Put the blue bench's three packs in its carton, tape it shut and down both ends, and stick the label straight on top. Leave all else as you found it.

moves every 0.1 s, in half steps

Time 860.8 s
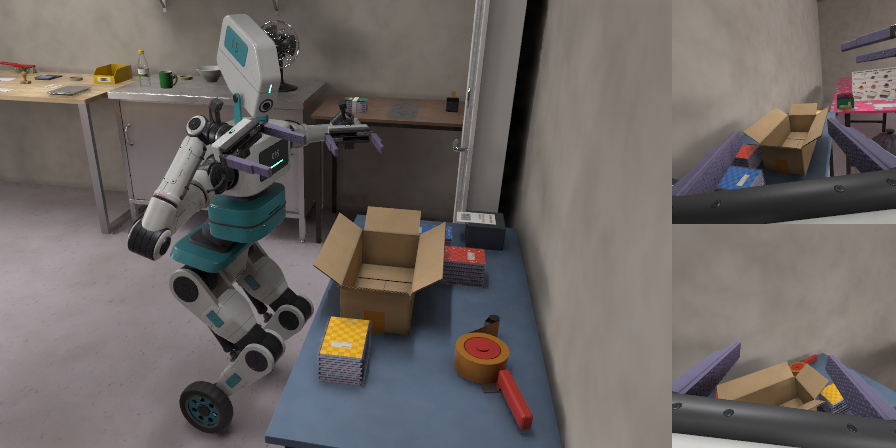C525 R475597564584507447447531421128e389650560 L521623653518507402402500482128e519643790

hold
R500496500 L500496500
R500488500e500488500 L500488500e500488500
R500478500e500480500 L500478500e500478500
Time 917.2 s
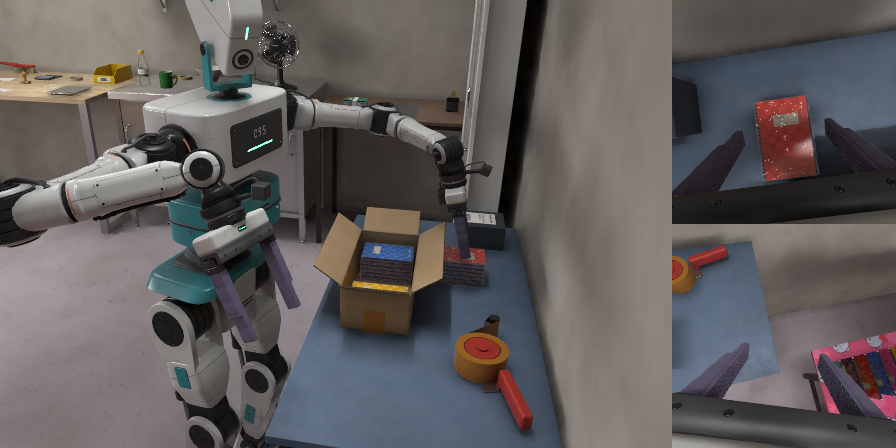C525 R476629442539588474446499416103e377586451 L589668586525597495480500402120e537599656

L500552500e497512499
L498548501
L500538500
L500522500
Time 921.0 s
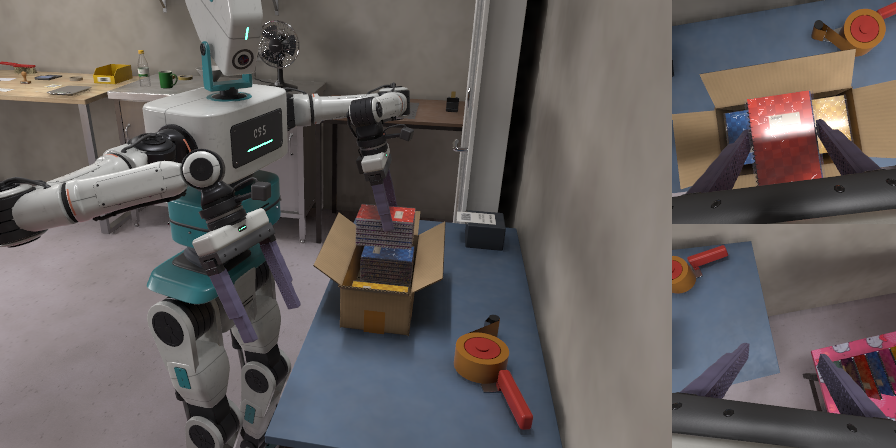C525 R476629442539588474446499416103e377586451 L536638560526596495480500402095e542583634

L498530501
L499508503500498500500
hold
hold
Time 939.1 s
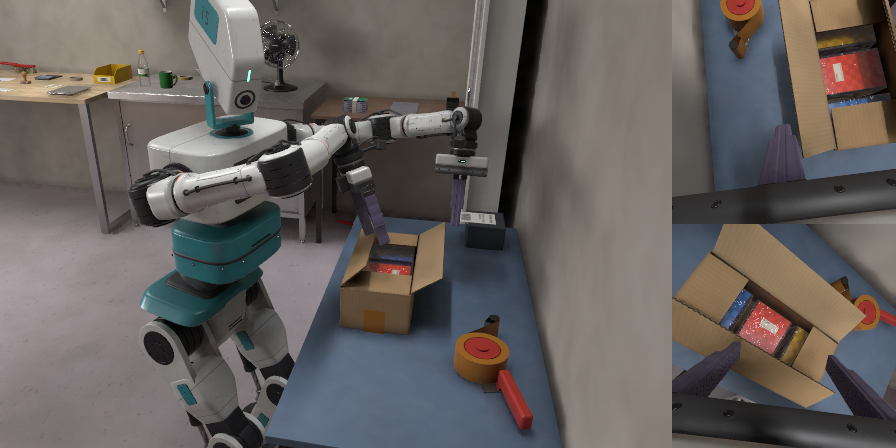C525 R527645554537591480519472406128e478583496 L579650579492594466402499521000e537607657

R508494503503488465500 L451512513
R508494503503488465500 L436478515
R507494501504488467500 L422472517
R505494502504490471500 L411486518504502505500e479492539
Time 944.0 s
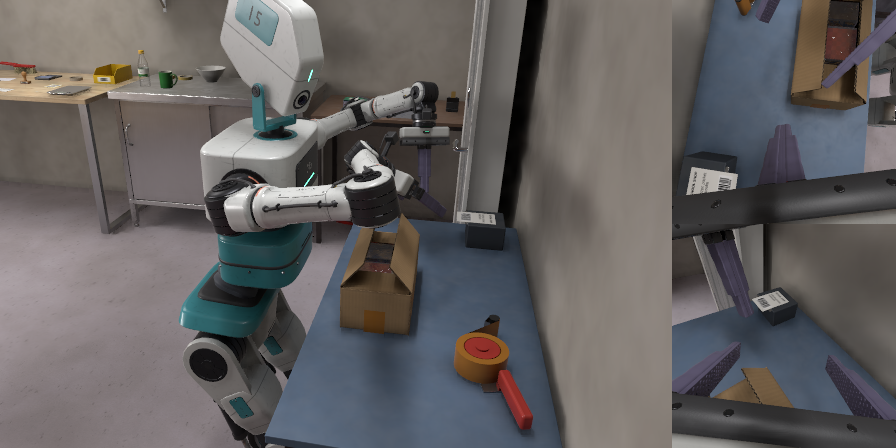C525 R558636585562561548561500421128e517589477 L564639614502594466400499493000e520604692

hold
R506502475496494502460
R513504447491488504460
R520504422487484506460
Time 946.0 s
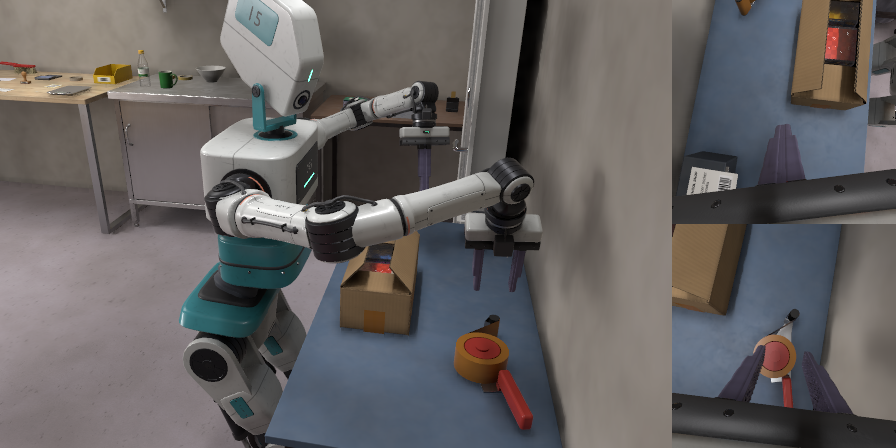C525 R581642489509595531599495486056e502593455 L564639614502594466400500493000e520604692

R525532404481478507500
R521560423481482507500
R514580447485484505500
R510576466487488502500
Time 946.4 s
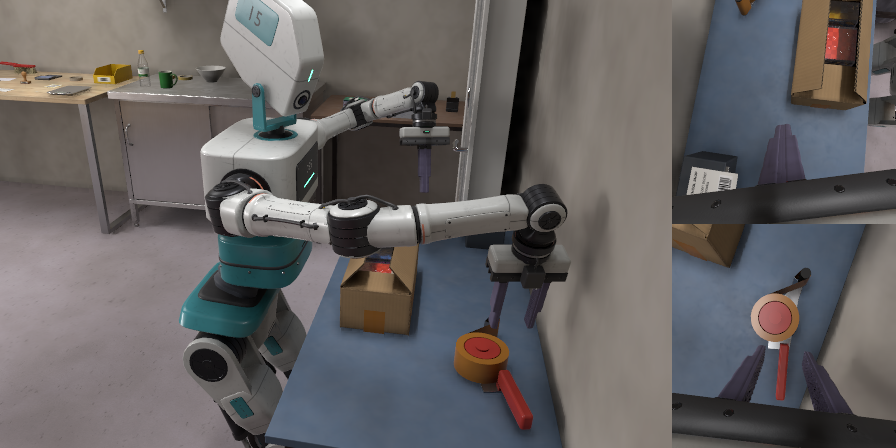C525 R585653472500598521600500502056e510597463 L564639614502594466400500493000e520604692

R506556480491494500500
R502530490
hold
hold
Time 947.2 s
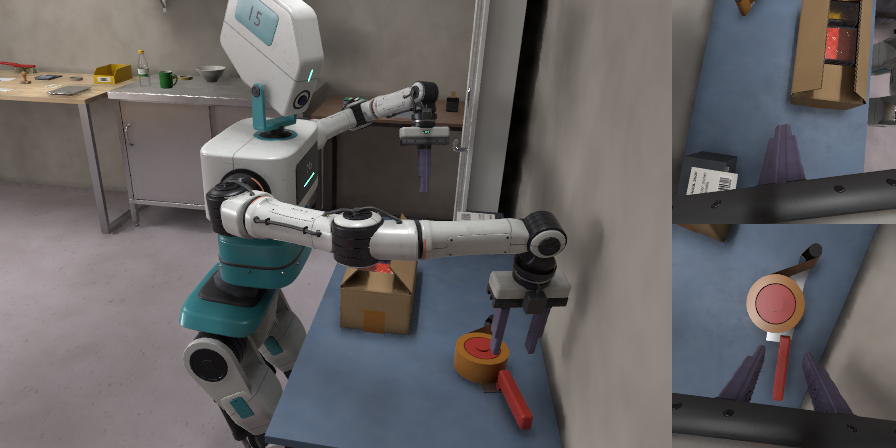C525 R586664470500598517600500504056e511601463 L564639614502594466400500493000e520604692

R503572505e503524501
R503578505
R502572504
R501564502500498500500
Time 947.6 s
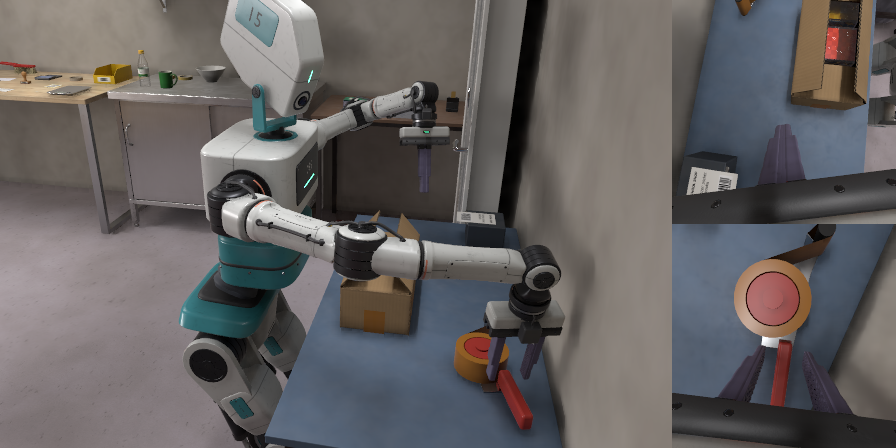C525 R586681471499598517600500505056e512607464 L564639614502594466400500493000e520605692

R501554502
R501544502
R500524500
R500508500
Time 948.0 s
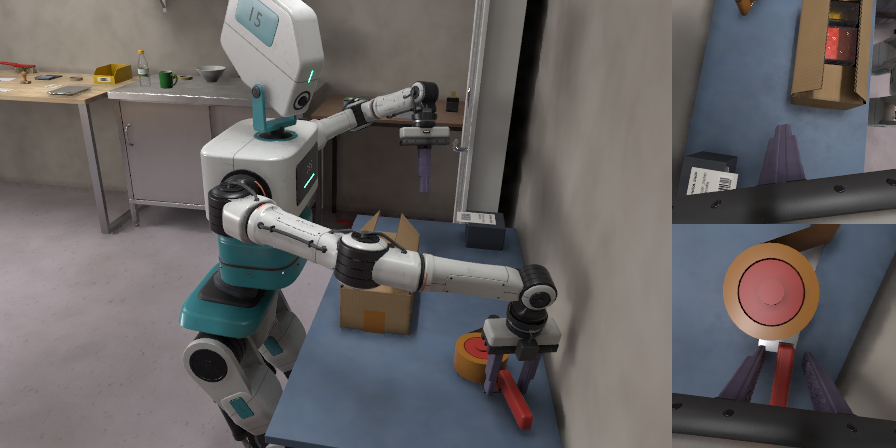C525 R586688471499598517600500506056e512612465 L564639614502594466400500493000e520605692

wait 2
R500500500500500500460
R500500500500500500460
R500500500500500500460
hold
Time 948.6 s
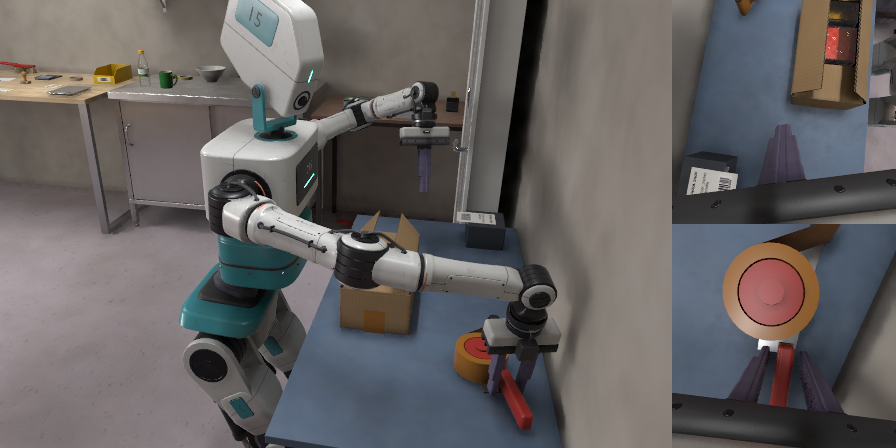C525 R586688471499598517600500506033e512612465 L564639614502594466400500493000e520605692

R500500500500500500460
R500500500500500500478
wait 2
R500490500
R500472500
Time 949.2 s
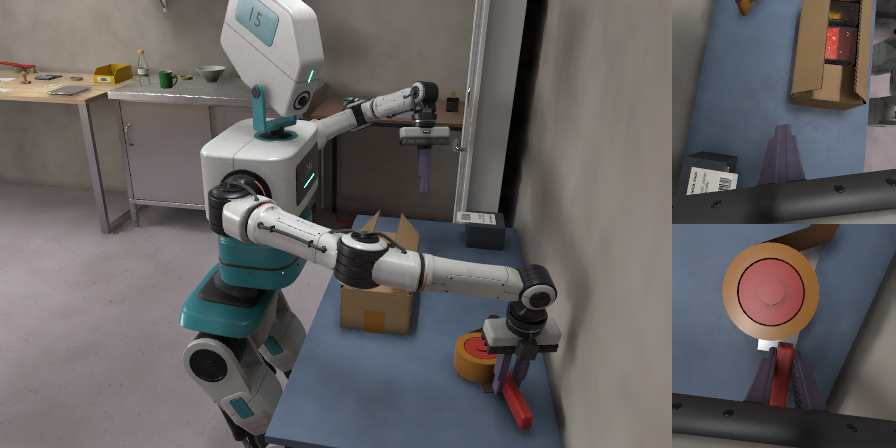C525 R586688471499599517600500506022e512612465 L564639614502594466400500493000e520605692

R500446500
R500424500
R501412502
R498408501
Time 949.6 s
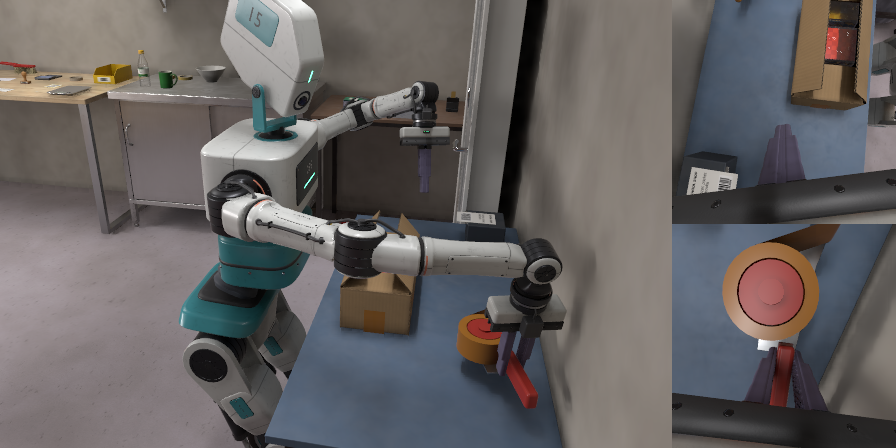C525 R586674471499599517600500506022e512605464 L564639614502594466400500493000e520605692

R498406501
R498406501
R499406503
R499408503
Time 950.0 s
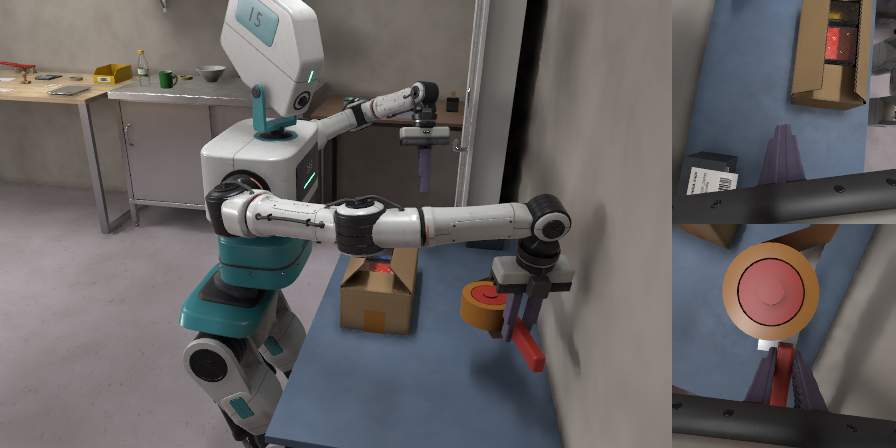C525 R586653471499599517600500506022e512596466 L564639614502594466400500493000e520605692

R499422503
R498442501
R498464501
hold
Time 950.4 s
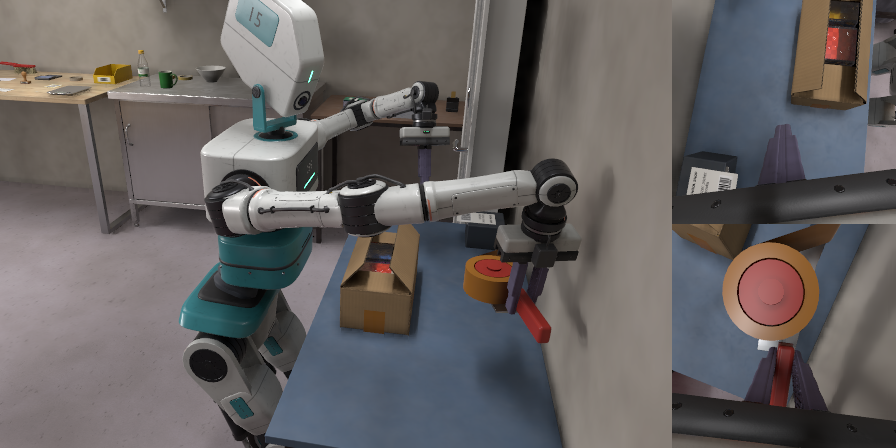C525 R586640471499599517600500506022e514590471 L564639614502594466400500493000e520605692

R498496501
R500498500503500501500
hold
hold
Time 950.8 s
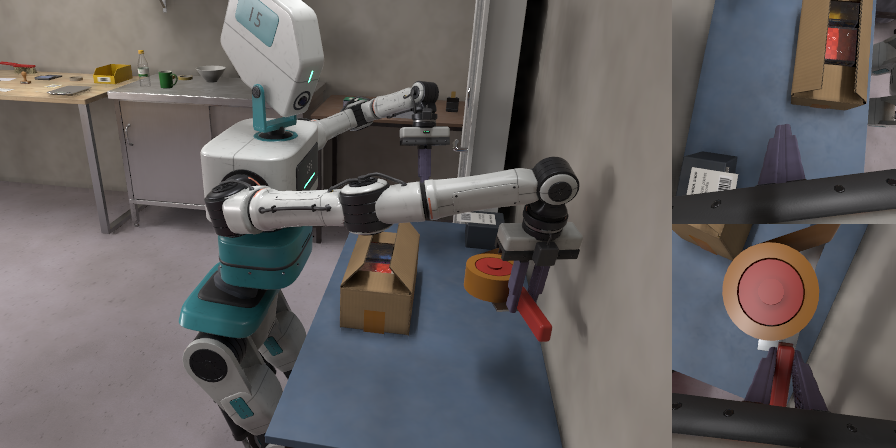C525 R586640471499599517600500506022e515590472 L564639614502594466400500493000e520605692

hold
hold
hold
R494498501
hold
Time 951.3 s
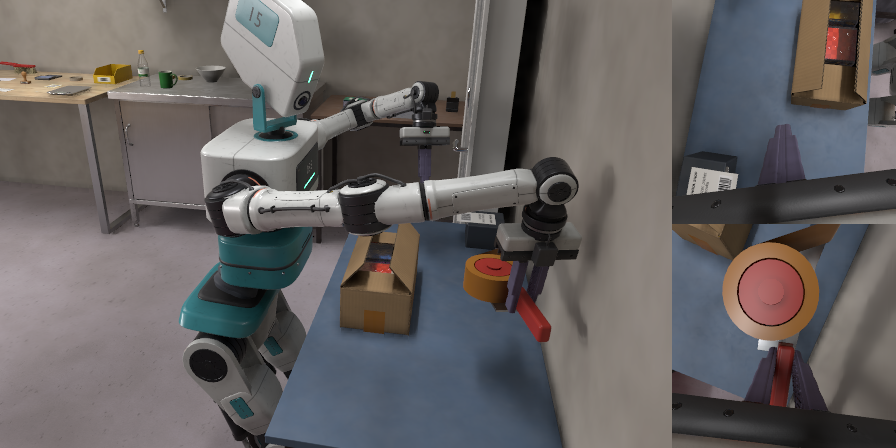C525 R586640471499599517600500506022e514590471 L564639614502594466400499493000e520605692

R496496502
hold
hold
B499500499
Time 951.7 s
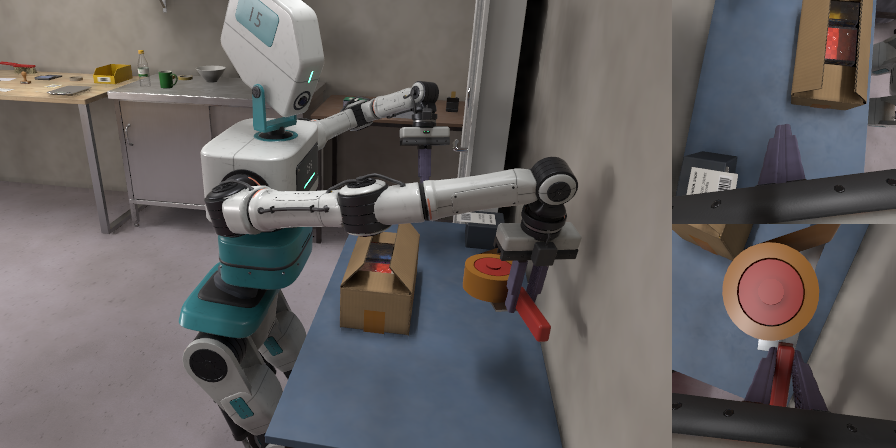C525 R586640471499599517600500506022e514590471 L564639614502594466400499493000e520605692

B495500491
B489500477
R495496498 B481501460
R494496496 L498498496 B475501447
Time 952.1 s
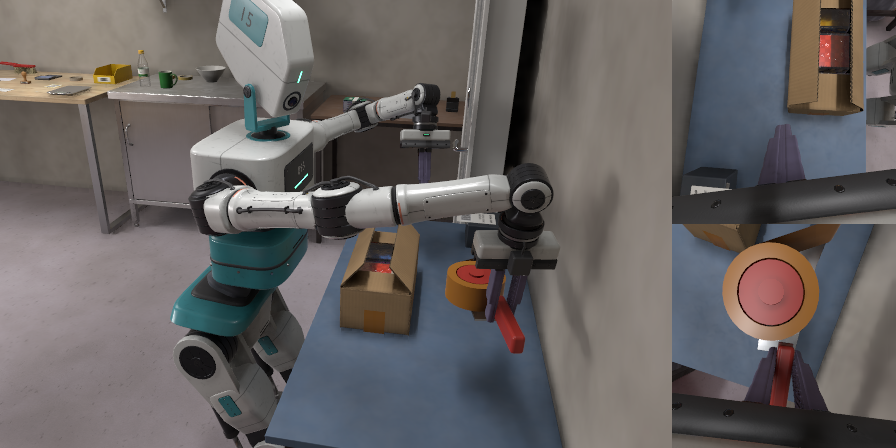C525 R571640461500599517600500497022e503590468 L562640605499594466400499502000e524605688

B470502438
R496496502503502501500 B468502433
R496496502 B468502432
B470502436
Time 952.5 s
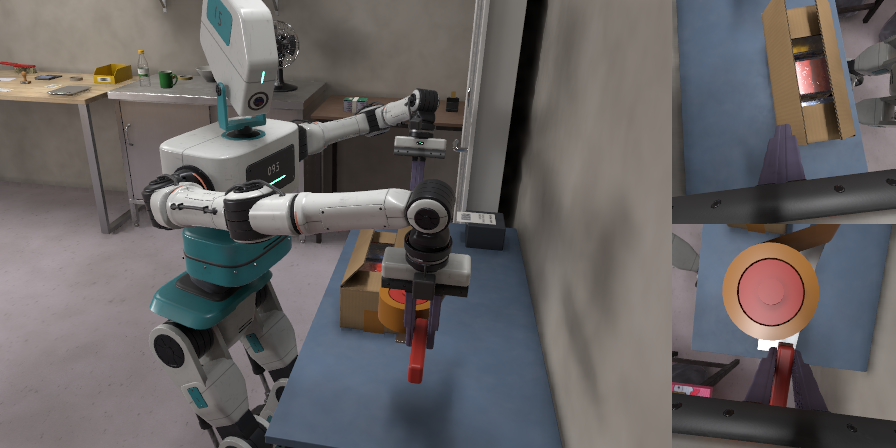C525 R532640443504599517597500476022e468590463 L552639586492594467403499522000e532605675

B473501445
B479501457
R502498504 B487501471
R504498505 B495500487
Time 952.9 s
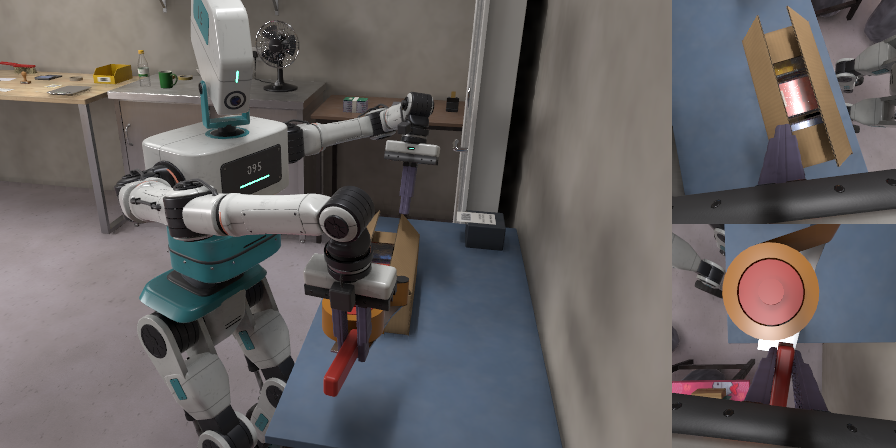C525 R508640436506598516594500465022e443590465 L545639576488594468406500534000e536605665

R504500505503498501500 L504502503 B499500492
B501500484
B500500469
L496498497 B500500455
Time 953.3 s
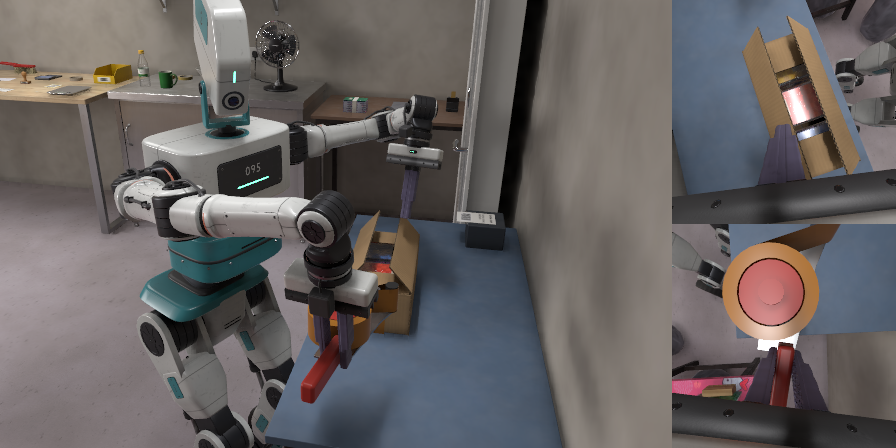C525 R499640431506599516591501459022e438590465 L545640569486594469408499540000e540605660

R495498498 B500500444
L499500498 B500500436
R496496502 B500500430
R497496504502502499500 B500500427
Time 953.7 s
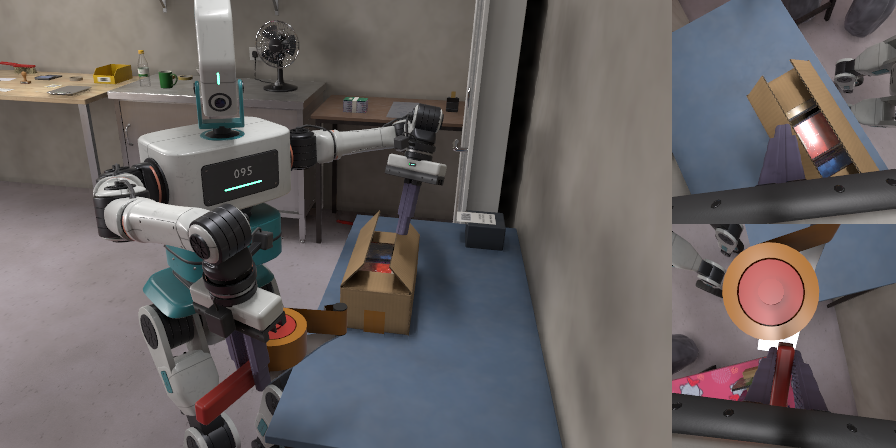C525 R466640419510598514581500442022e414590464 L540639544480594473418499557000e553605636

B500500427
R499496503502500499500 B499500429
B500500433
B500500441
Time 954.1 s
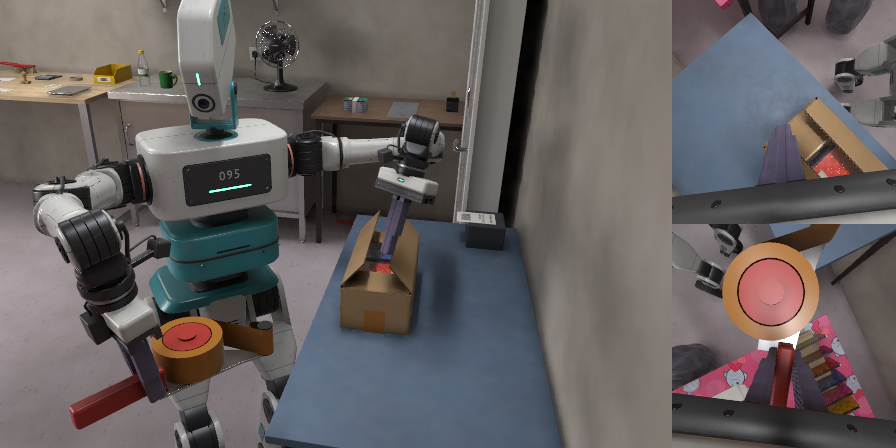C525 R430640414513598512567500426022e388590469 L528639521475594478432499573000e561605607

R501498502 B500500451
R504498503 B500500462
B500500475
L501500502 B500500489
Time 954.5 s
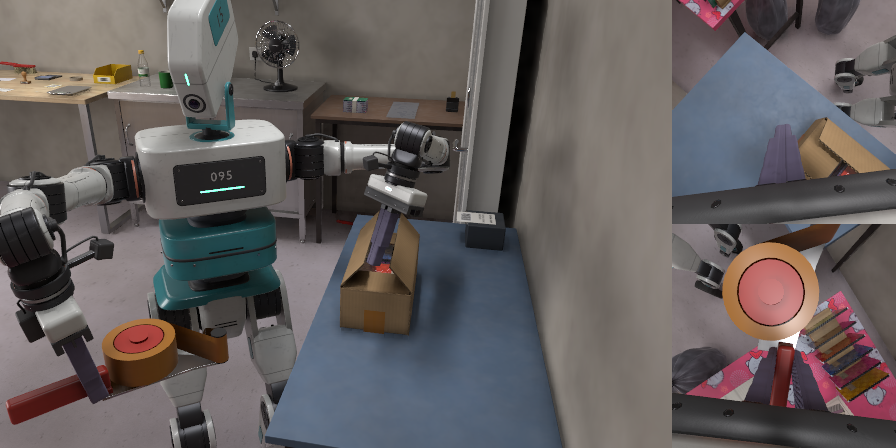C525 R413640414514598510559500419022e375590475 L521639511473594480440499580000e563605590

R504498503 L502500504 B495500498
B485500501
B473500500
B462500500
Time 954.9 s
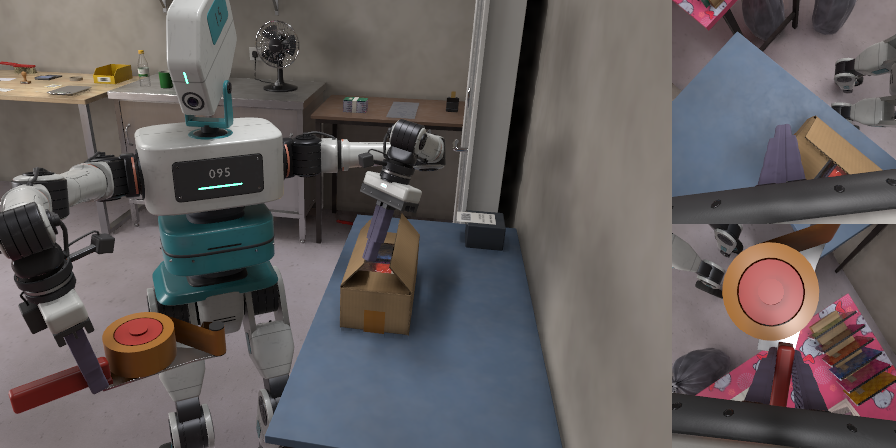C525 R411640422514598511559501419022e373590480 L519640518473594480440499580000e561605596

B452500500
L501498502 B445500500
B440500500
B437500500
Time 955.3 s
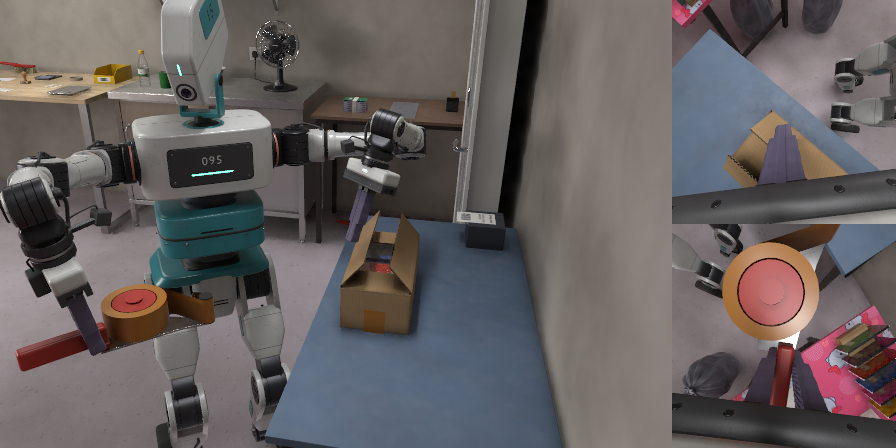C525 R402640445514598510559500419022e364590502 L510639542473594480440499580000e552605618

B436500500
B438500500
B443500500
B451500500
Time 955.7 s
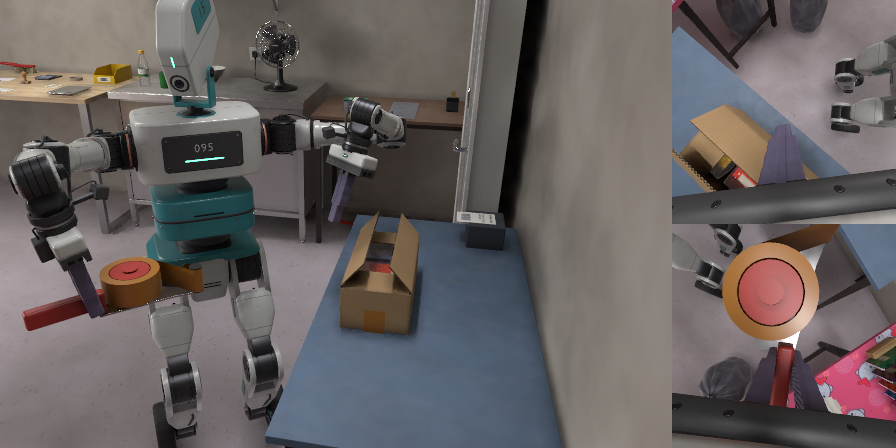C525 R392640470514598510559500419022e354590528 L500639567473594480440500580000e542605643

B459500500
B469500500
R501498502 B481500500
hold
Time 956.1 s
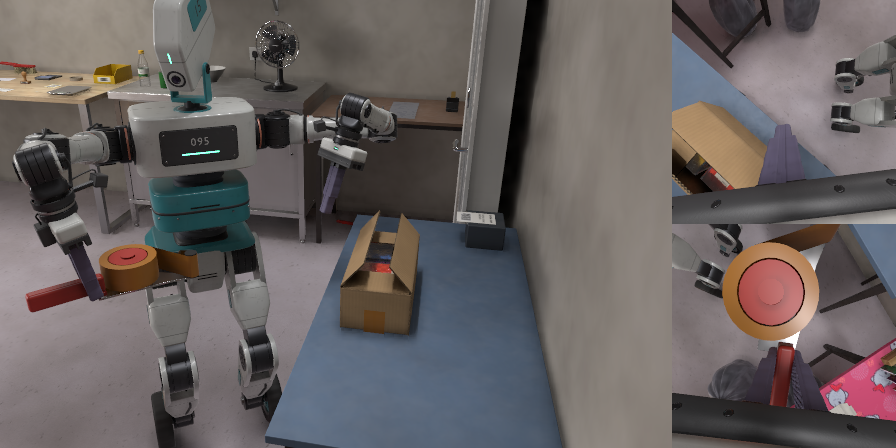C525 R388640481514599510559500419022e349590541 L496639578473594480440500580000e537605657

B499500505
B501500514
B500500525
L502500504 B500500535
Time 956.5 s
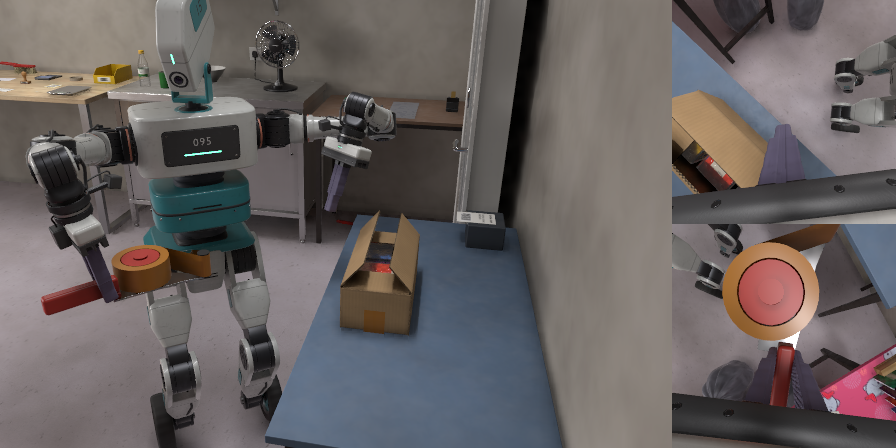C525 R397640480514598511563500423022e353590539 L500639583474594479436500576000e537605662

R504498503 B499500543
R504498503502498499500 L501500502 B499500551
B499500559
R501496502 B500500566
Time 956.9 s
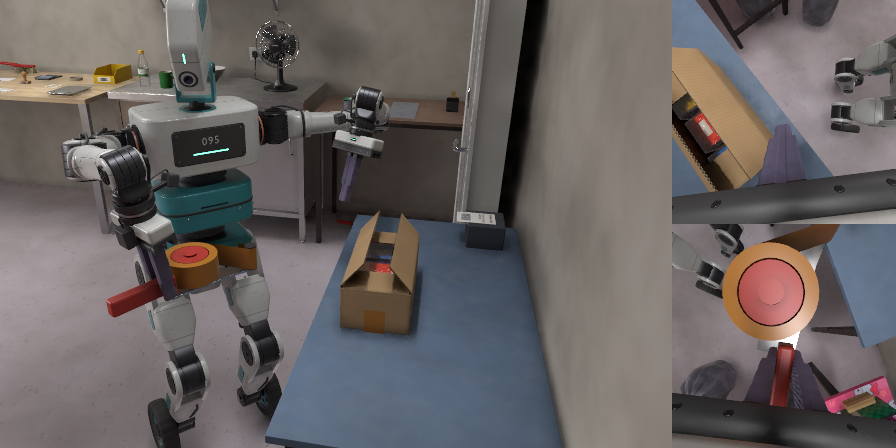C525 R426640483511598514576500435022e372590534 L509639601478594474424500565000e533605683

L501500502 B500500571
R501498502 B500500574
B500500577
B500500579
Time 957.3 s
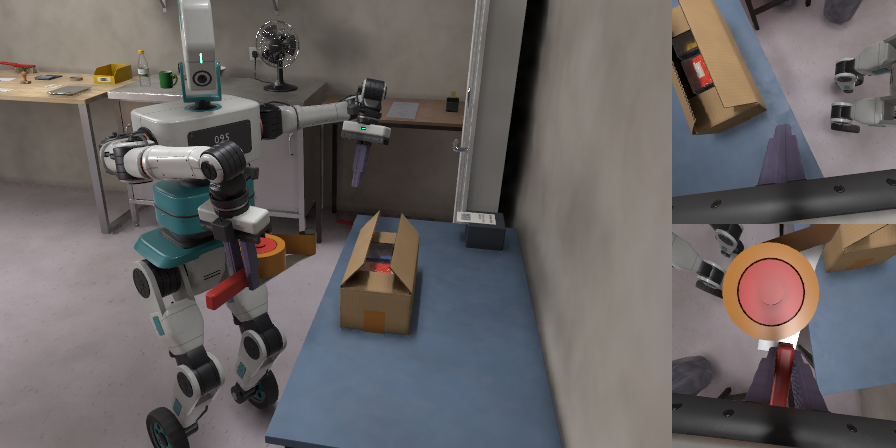C525 R464640493508598516589501454022e399590531 L518639628484594470411500545000e522605713

B500500579
R499496503 B500500578
R499496503501500497500 B500500575
R498496501 B500500571
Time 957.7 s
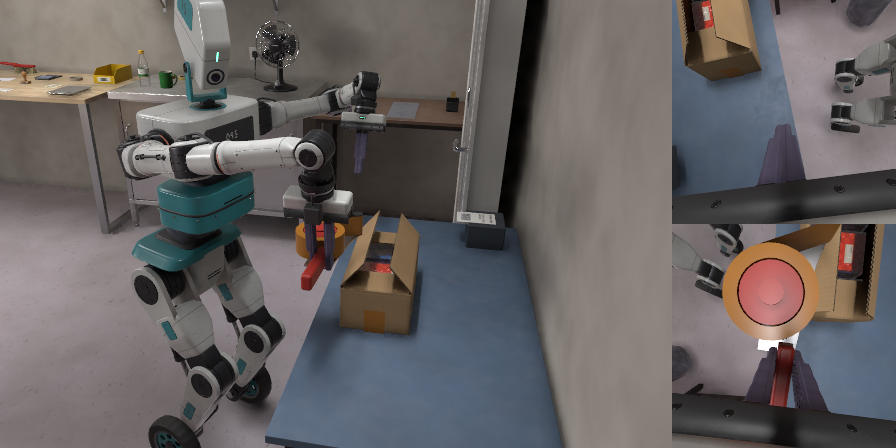C525 R499640513504599517597500476022e427590534 L520639656492594467403500523000e504605741

B500500566
B500500560
B500500553
B500500545
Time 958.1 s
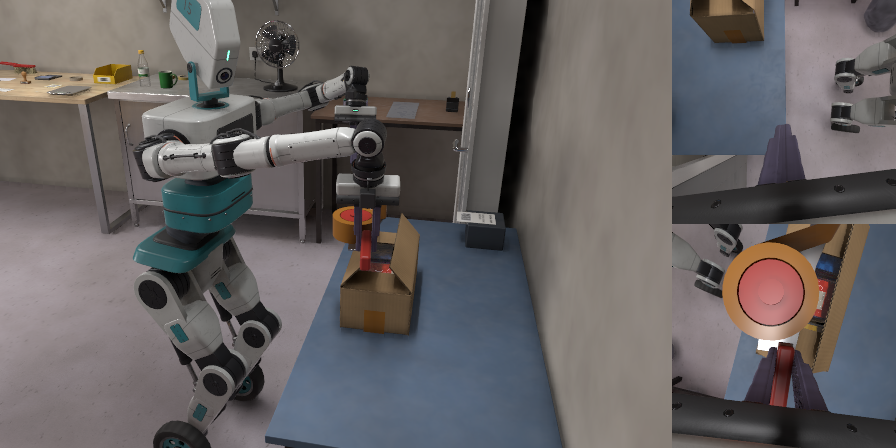C525 R521640533501598517600500494022e448590541 L517639677498594466400500506000e485605759

R497498499 B500500536
L499500498 B500500526
B500500516
R495496498 L501500497
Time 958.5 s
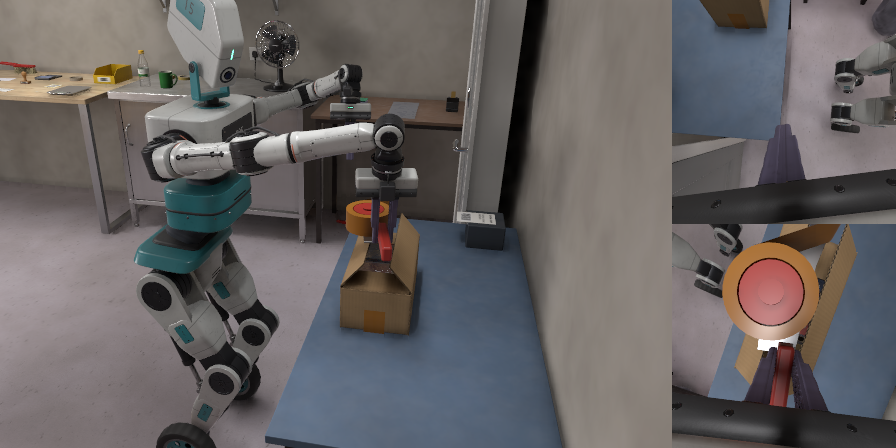C525 R529640541500599517600500501022e457590545 L515640685500594466400500499000e475605765

hold
hold
R499498503
hold
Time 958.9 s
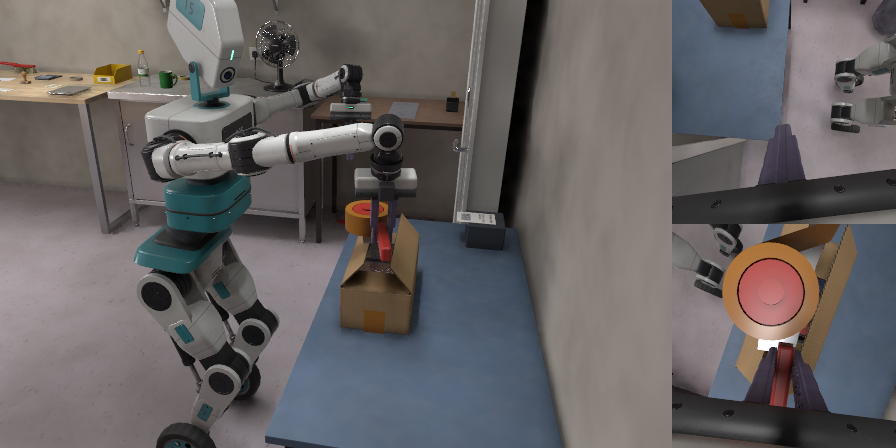C525 R528640541500598517600500500022e456590544 L515640685500594466400499499000e476605765

hold
hold
R503480483497496495500 L503494474498496496540
R509462463490492489500 L507488446495494494540
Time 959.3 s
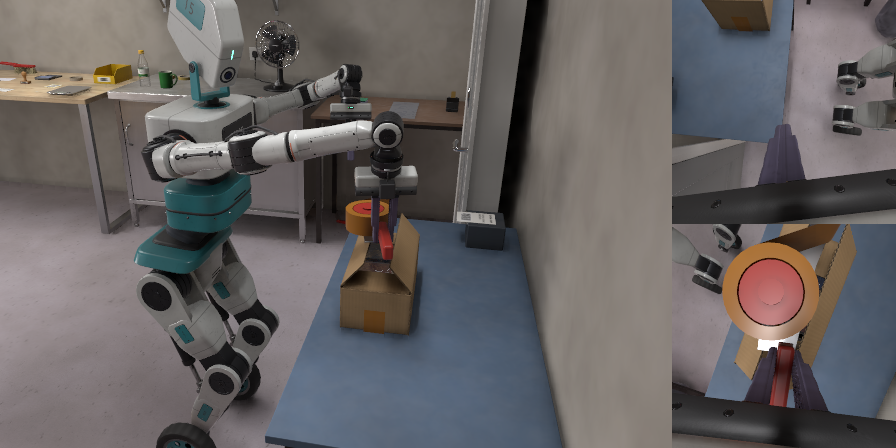C525 R529638538503599515600497503022e456589544 L516639681502594465400501497000e477605764

R511446444485488483500 L510482420493492490540
R513438434482486480500 L516478404490488489540
R513432430481486478500 L517476397489486487540
R515432433481484478500 L517476397489486487540
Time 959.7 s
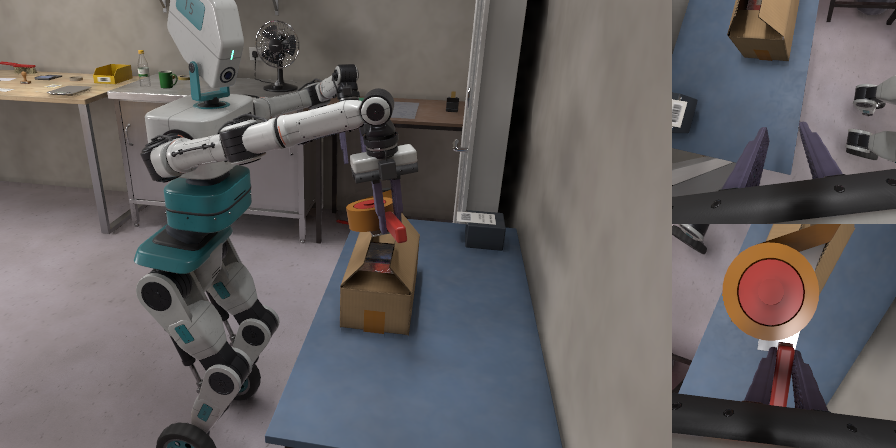C525 R532625524517598501597483515022e453583543 L519634660513591460401509488056e486603754

R514438436479484479500 L514476396489488487540e542478440
R513446438479484479500 L517476397489488487540
R511456444479482479500 L517474397489488487540
R507462450479482479500 L516476395489488487522
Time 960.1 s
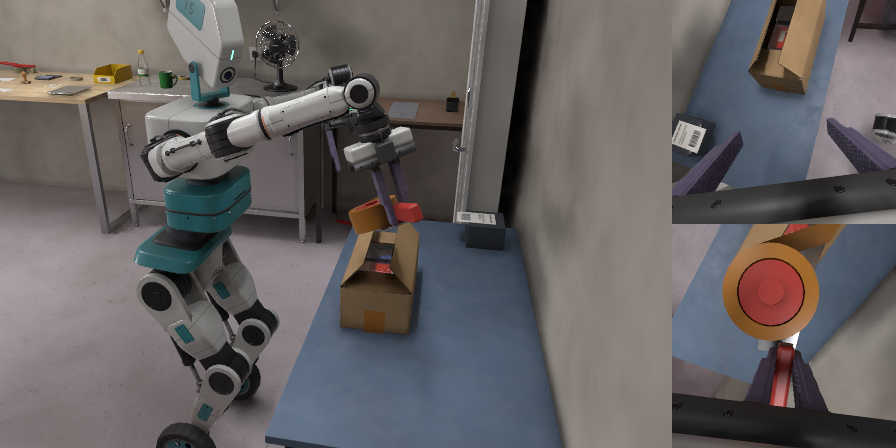C525 R535614510534593487590472532022e446579538 L522629637525586455404516478128e496598739

R506468453478482482500 L517476397489486485500
R505472455478482482500 L515474397489486485500
R505474460478482482500 L518474398489488485500
R502472463478482482500 L518474398489488487500
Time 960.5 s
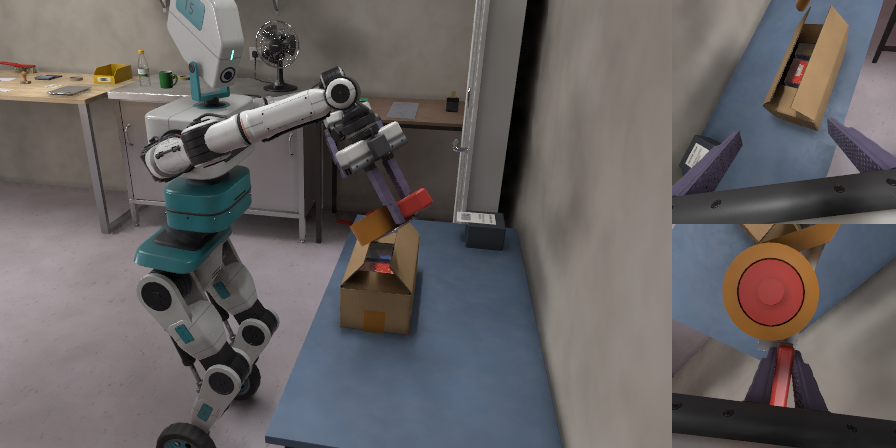C525 R537608500549584476580467550022e436580529 L526623614538579452408524467128e501594720

R501470469479482484500 L518476398489488487500
R501470475479480484500 L518474398489486485500
R499470480479480484500 L518474398489486485500
R495470485477482484500 L515474397489488485500
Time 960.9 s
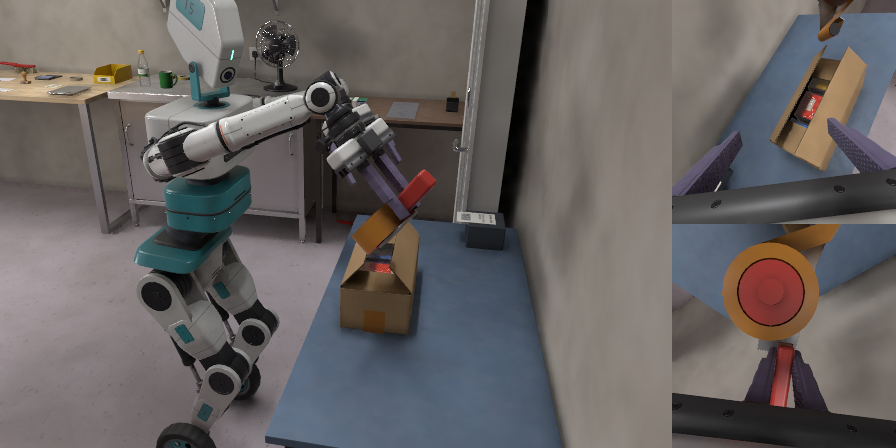C525 R537602495564571470567468566022e426582522 L529618591549572451415529456128e502589700

R493468490477482484500 L516474399489488487500
R494468492477480484500 L517474405489488487500
R493470495475480485500 L514478422490490489500
R492476497475482485500 L510484446494492492500
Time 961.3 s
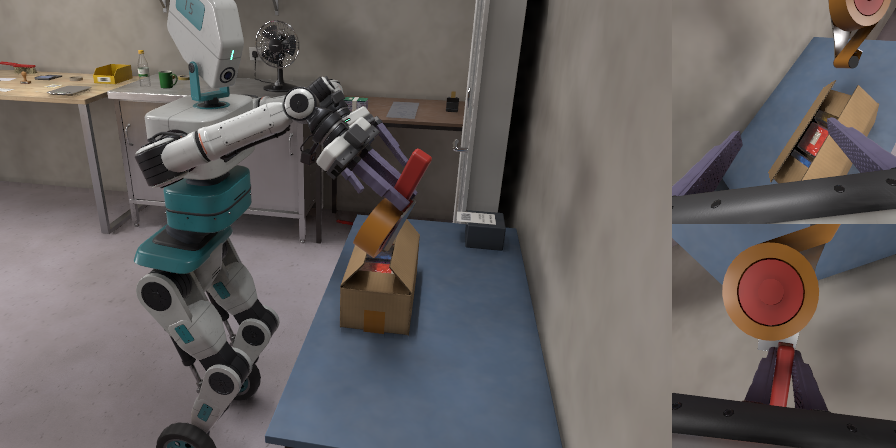C525 R536596493576557468553475581022e416586517 L532613572559565451421532448128e497587680

R489484505475482485500 L508490474
R487494511476482487500 L504496494498500496500
R484502517476482487500
R482510522473480486500
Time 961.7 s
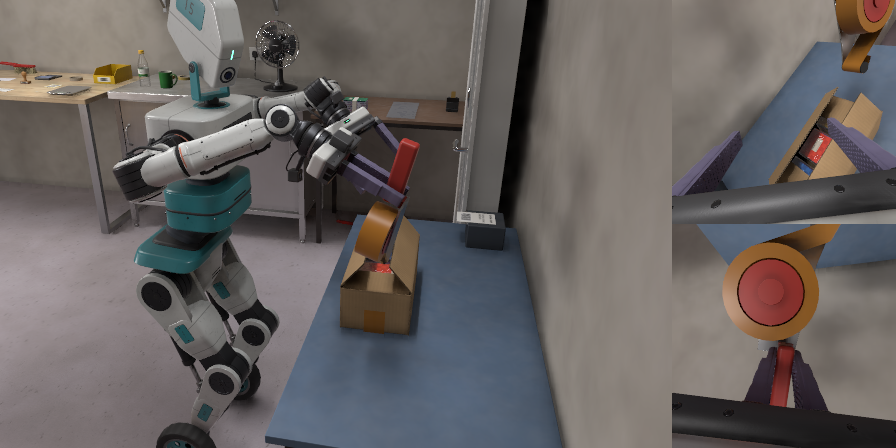C525 R533595496586541469539487591022e406592513 L533613570560563451422533447128e495586677

R480516523473480486500
R479518526475482485500
R480516527475482485500
R480516527474482488500
